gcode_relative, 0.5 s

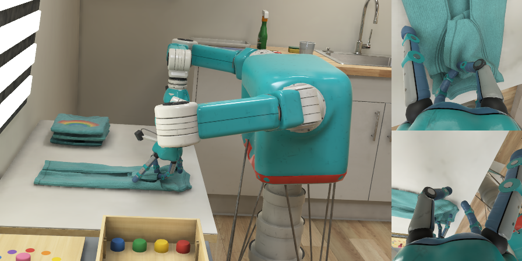R 342 -154 851, 0 4 -100, -88 47 2, 29, tips 0 -21 123, 96 0 108, 0 21 123, -96 0 108. L 380 64 769, 21 -24 -95, 61 -73 32, 0, tips 0 9 119, 85 0 117, 0 -5 118, -77 0 121. Base. Camera 380 1572 1343, -6 -96 -28, -100 4 8

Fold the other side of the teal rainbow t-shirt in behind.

T1 G91 G1 X0.0 Y0.0 Z0.0 A0.0 B0.0 C0.0 S28.8
T2 G91 G1 X0.2 Y2.5 Z-1.3 A0.6 B0.8 C0.0 S0.0
T2 M100 (ring) 1.1 0.0 0.0
